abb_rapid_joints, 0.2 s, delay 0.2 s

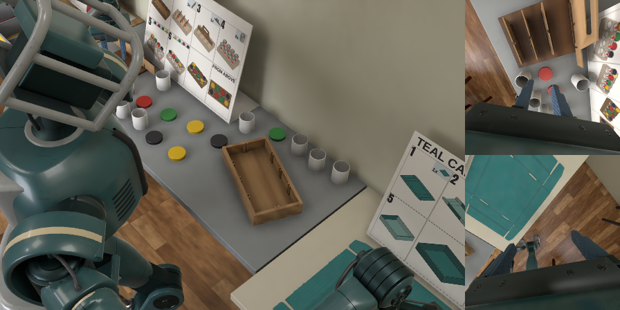R joints 95 54 -75 84 -89 109 -150, 500 -344 263, 0 0 -100, 0 -100 0, 110. L joints 49 142 -92 109 116 -55 55, 48 617 130, 0 0 -100, 99 13 0, 35. Torso joints 355. Base. Camera 269 -727 1124, 6 68 -73, 100 -8 1
T_ROB_R: MoveAbsJ [95.0,54.4,-75.2,84.0,-88.9,109.1,-149.7], vmax, fine, tool0;
T_ROB_R: g_MoveTo 110.0;
T_ROB_L: MoveAbsJ [48.9,142.2,-92.0,108.6,115.9,-54.9,54.7], vmax, fine, tool0;
T_ROB_L: g_MoveTo 35.3;
Set_torso [355.0];
Set_base [0.0,0.0,0.0];

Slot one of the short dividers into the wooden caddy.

T_ROB_L: MoveAbsJ [51.0,141.7,-99.8,100.6,119.1,-52.9,59.3], vmax, fine, tool0;
Set_base [-0.1,-0.3,0.0];
